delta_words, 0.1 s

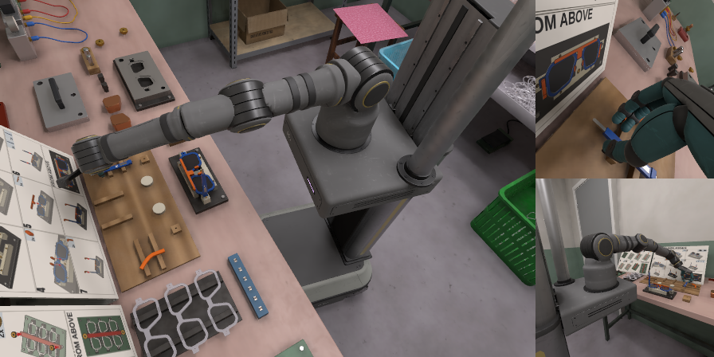R -361 746 523, -2 100 5, -49 -5 87, 19, tips 13 23 104, 20 55 105, 5 55 105. Base. Camera 1580, 7 82 57, 100 -9 0

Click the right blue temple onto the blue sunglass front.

R left 1 down 10 away 1 tipaway 0 open 1t500499500i501500499m500501500 B500500500
